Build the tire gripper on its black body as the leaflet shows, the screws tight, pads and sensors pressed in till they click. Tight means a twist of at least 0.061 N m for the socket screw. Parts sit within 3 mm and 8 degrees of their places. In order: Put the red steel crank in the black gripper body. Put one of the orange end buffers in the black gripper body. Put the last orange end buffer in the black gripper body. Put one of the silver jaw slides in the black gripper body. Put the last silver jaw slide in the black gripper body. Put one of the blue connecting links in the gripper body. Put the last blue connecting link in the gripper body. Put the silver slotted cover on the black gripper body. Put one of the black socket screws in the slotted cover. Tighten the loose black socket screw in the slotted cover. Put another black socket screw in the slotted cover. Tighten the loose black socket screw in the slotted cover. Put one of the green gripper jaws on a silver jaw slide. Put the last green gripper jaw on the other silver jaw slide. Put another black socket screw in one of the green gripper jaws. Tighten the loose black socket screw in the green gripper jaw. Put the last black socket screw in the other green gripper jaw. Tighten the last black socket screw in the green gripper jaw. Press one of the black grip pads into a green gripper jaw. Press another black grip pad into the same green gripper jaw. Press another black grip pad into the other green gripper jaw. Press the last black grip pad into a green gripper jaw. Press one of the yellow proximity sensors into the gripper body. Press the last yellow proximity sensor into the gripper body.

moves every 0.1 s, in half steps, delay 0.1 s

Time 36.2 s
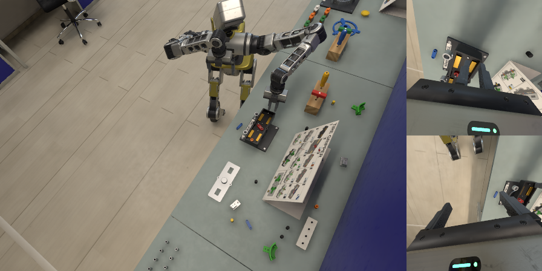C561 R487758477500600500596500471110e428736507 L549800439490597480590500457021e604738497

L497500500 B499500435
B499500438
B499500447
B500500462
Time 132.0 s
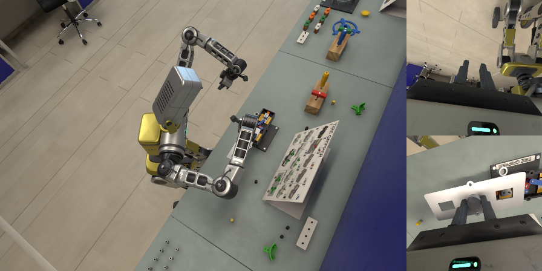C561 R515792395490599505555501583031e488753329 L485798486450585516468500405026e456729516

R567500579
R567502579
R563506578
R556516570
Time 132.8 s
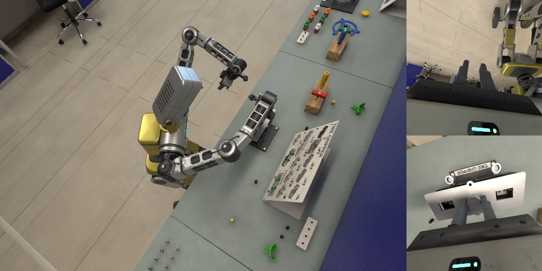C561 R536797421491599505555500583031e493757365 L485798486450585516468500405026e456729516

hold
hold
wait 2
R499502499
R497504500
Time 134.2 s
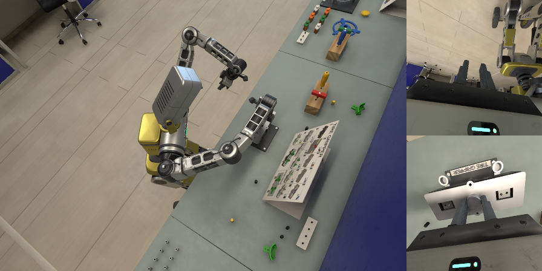C561 R536804421491599506555500583031e494760364 L485798486450585516468500405026e456729516

hold
hold
R500502500
R500506500
hold
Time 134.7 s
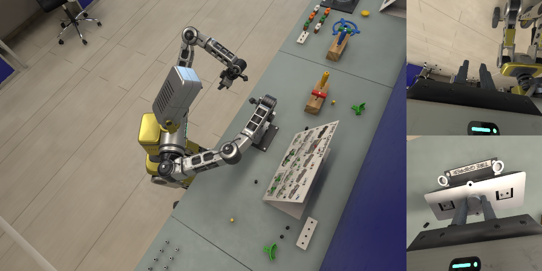C561 R536804421491599506555500583031e494760363 L485798486450585516468500405026e456729516

R499502499
hold
hold
R500504500500500500515
R500504500500500500509
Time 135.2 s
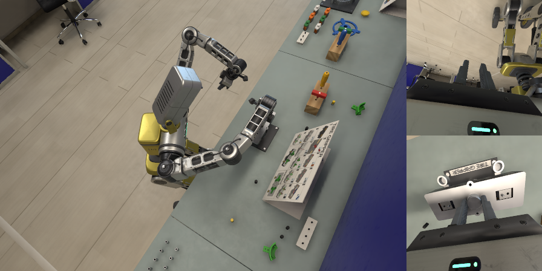C561 R536805421492599506555500583046e494760363 L485798486450585516468500405026e456729516

hold
hold
hold
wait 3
R500478500
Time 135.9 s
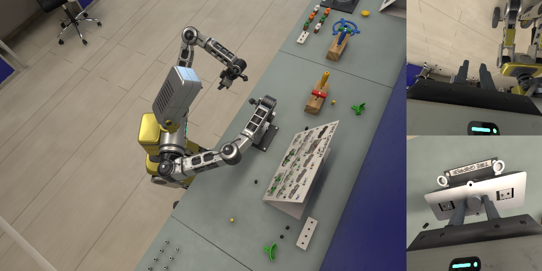C561 R536805421491599506555500583040e494760363 L485798486450585516468500405026e456729516

R500454500
R499438501
R499438501
R500444500
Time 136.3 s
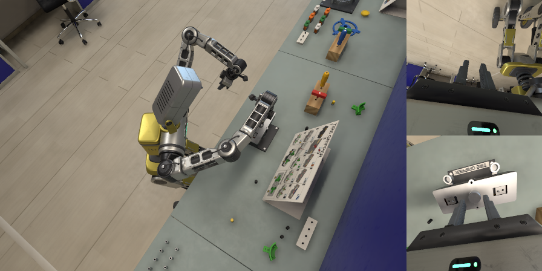C561 R536793421492599506555500583040e492755366 L485798486450585516468500405026e456729516

R500452500
R500466500
R500478500
R500490500
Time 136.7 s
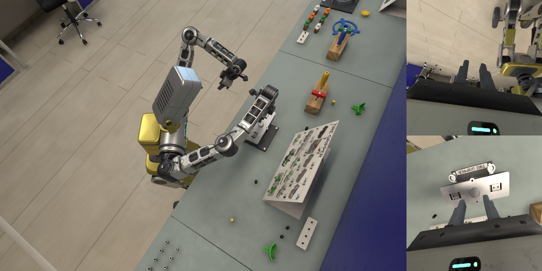C561 R536785421491599506555500583040e491751370 L485798486450585516468500405026e456729516

hold
hold
hold
B500500504
B500500518
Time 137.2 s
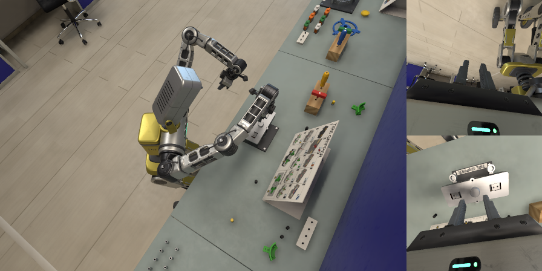C561 R536785421491599506555500583040e491751370 L485798486450585516469500405026e456729516

B500500536
R500500503500498500500 B500500551
L499500501 B500500560
R499500501 L499500501 B500500561
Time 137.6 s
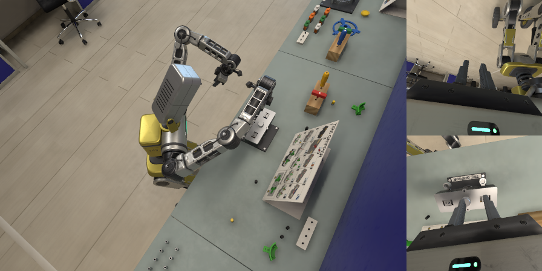C561 R533785438491599505542500591040e495751382 L474798495448585509482500402026e441729521

B500500555
B500500542
B500500525
hold
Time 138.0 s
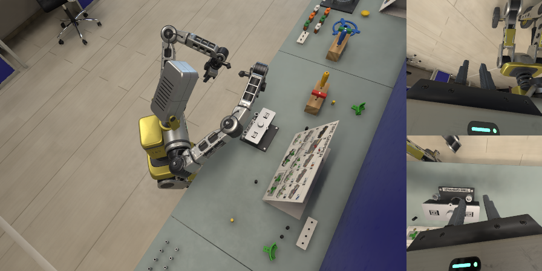C561 R528785453490599503530500595040e498751392 L462798503448585502495499400026e426729523

R503500497 L503500497
hold
hold
hold
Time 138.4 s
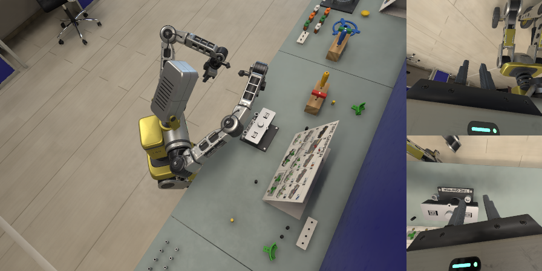C561 R529785453490599503530500595040e498751392 L463798502448585502495500400026e427729523

R493500469501512501486
R486498434501526504500
R483498413501532504500
R477498404501536504500
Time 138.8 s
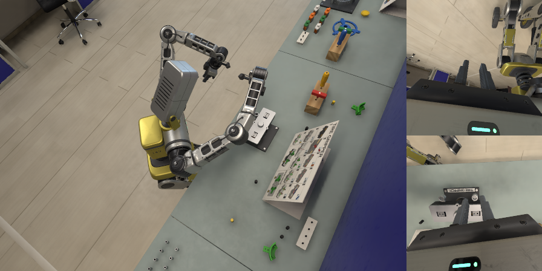C561 R527785442489599506544499590026e505751375 L463798502447585502495500400026e427729523

R475498396503540506500
R476498391504542507500
R476498391504542507500
R476498391503542506500
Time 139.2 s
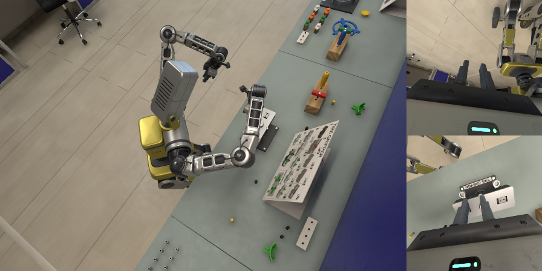C561 R521784420489599512569499573026e506752348 L463798502447585502495499400026e426729523

R475498393503542506500e470504381
R475498393504542504500
R478496393504542504500
R478498393504542504500
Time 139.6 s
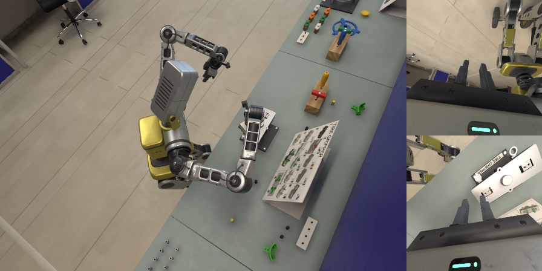C561 R516784397491598519588499548026e499755323 L463798502447585502495499400026e427729523

R479498392503542503500
R481498393504542502500
R485498392506540503500
R495502391506540503500
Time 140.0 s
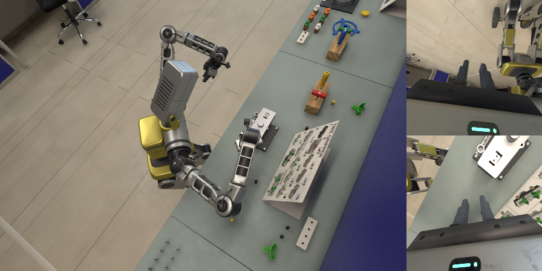C561 R512784374496597525598499519026e484761303 L463798502447585502495499400026e427729523

R506506391504540502500
R519510393504540502500
R530512397504542502500
R540514398503542500500
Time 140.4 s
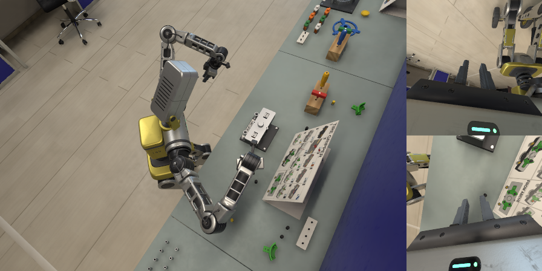C561 R516785351503596529599500489026e469769292 L463798502447585502495499400026e426729523

R547516400504542499500
R551516402504540499500
R552518403503540497500
R552518403503542497500
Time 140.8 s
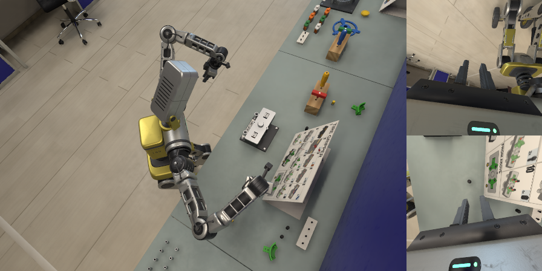C561 R526789330513595530591500459026e462773288 L463798502448585502495500400026e426729523

R552516403504542496500
R554516402504540496500
R554518402502540496500
R558520403502542496500
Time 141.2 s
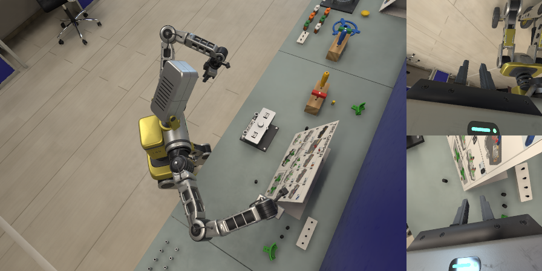C561 R537793309523593527575501434026e460774288 L463798502448585502495500400026e426729523

R565522411503542494500
R577530427503542494500e529488511 Le500500500
R587540447502540493500
R596544474502540493500
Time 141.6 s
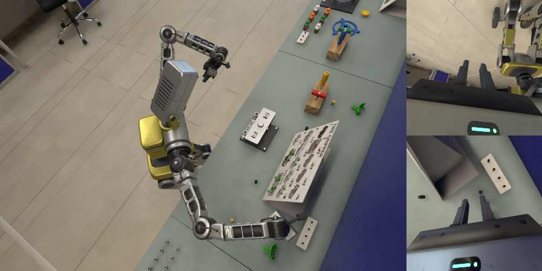C561 R552799292534592521551501414026e466772290 L463798502448585502495500400026e426729523

R598554500500536494500
R597556520499524496500
R592554529
R581550532499504499500
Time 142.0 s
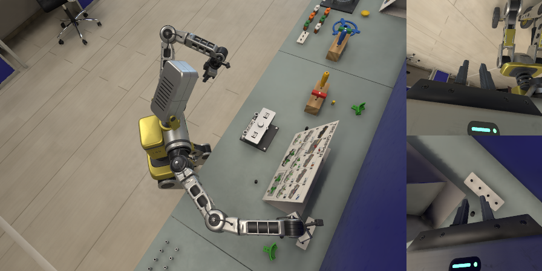C561 R572811294539591515535500406026e480772298 L463798502448585502495500400026e426729523

R564544528
R543534520
R525522512
R511510506
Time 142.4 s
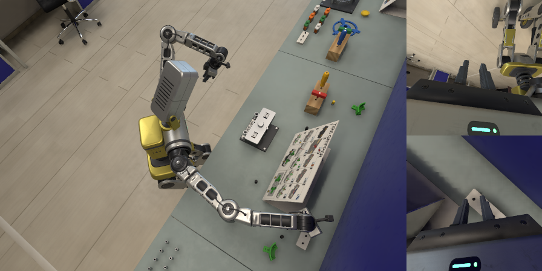C561 R581818298539591514534500406026e490774306 L463798502448585502495500400026e427729523

hold
R501500501
hold
hold
R500516503
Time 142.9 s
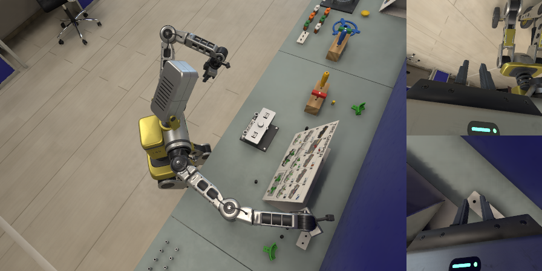C561 R582819298539591514534500406026e490774306 L463798502447585502495500400026e427729523

R500530506501498499500
R501530504
R501518501
hold
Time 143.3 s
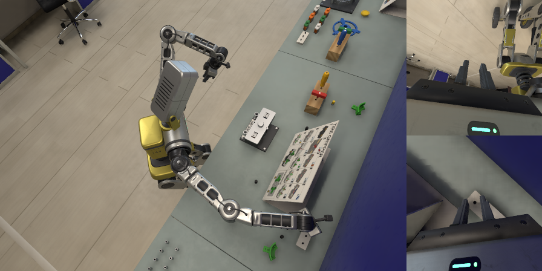C561 R582824299540590515535500406026e489776306 L463798502447585502495500400026e427729523

R500502500
R499500499500500500474
hold
R500500500
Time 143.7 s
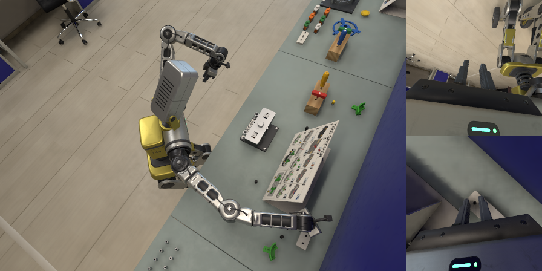C561 R582824299540590515535500406007e489776305 L463798502447585502495500400026e427729523

hold
hold
hold
R500478500
R496452498
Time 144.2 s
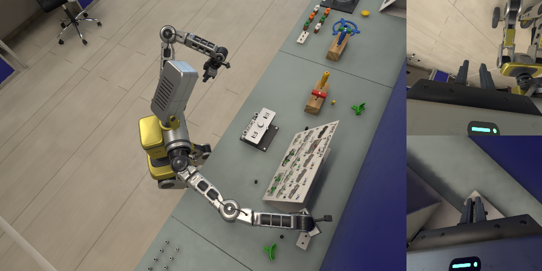C561 R582823299540590515535500406007e489775305 L463798502447585502495500400026e427729523

R469434490
R442430478
R419432468500498500500
R412438469501492501500
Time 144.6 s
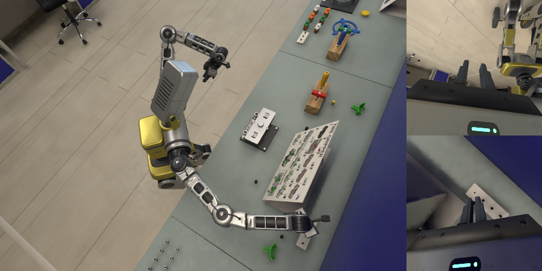C561 R571808295540590515535500406007e479772297 L463798502447585502495500400026e427729523

R407444479501478501500
R405446495500462500500
R404450520500454500500
R409456546500454503500
